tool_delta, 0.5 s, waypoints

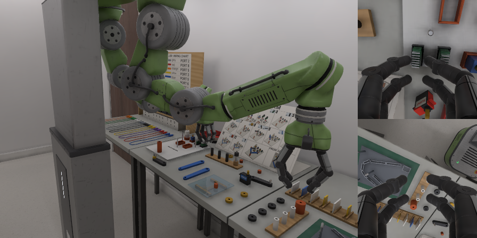R 292 285 523, 0 100 0, -90 0 44, 30, tips 18 -23 146, 18 23 147, -18 23 147, -18 -23 147. L 154 440 1241, 8 99 -9, -63 12 77, 19, tips 18 17 146, 18 -18 146, -18 -17 147, -18 17 146. Base. Camera 480, 0 25 97, 100 -2 0

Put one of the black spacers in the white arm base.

R500500500500500500501i500500500m500500500r500500500 L525443450493497464506t500503500i500497500m500496500r500504500 B500500500
